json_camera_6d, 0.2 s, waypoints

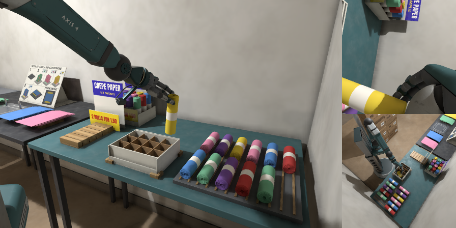R 0 -53 771, 79 55 28, -4 -41 91, 33, tips 15 23 124, 21 71 125, 4 72 125. Base. Camera 432, 0 -95 -32
{"arm": {"position": [0.000, -0.053, 0.771], "rotation": [-0.615, 0.728, 0.303, -0.041, -0.414, 0.910], "gripper": 0.033, "thumb": [0.015, 0.023, 0.124], "index": [0.021, 0.071, 0.125], "middle": [0.004, 0.072, 0.125]}, "base": [0.000, 0.000, 0.000]}

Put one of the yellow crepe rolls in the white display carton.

{"arm": {"position": [-0.030, -0.059, 0.797], "rotation": [-0.556, 0.801, 0.223, -0.158, -0.365, 0.918], "gripper": 0.019, "thumb": [0.016, 0.041, 0.120], "index": [0.020, 0.059, 0.122], "middle": [0.004, 0.065, 0.123]}, "base": [0.000, 0.000, 0.000]}
